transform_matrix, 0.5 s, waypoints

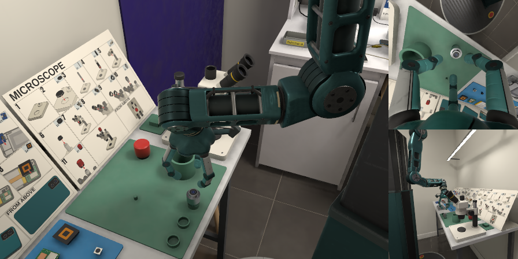R 247 81 110, 3 1 -100, -36 93 0, 50, tips 0 -33 152, 29 17 153, -29 17 153. Base. Camera -138 462 677, 55 -55 -63, -72 -69 -1
matrix: -0.931 -0.364 0.026 0.247 -0.364 0.931 0.005 0.081 -0.026 -0.005 -1.000 0.110; gripper: 0.050; thumb: 0.000 -0.033 0.152; index: 0.029 0.017 0.153; middle: -0.029 0.017 0.153
base: 0.000 0.000 0.000

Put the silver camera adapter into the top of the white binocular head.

matrix: -0.921 -0.388 0.001 0.240 -0.388 0.921 0.006 0.085 -0.004 0.005 -1.000 0.085; thumb: 0.000 -0.033 0.153; index: 0.028 0.016 0.152; middle: -0.027 0.015 0.152
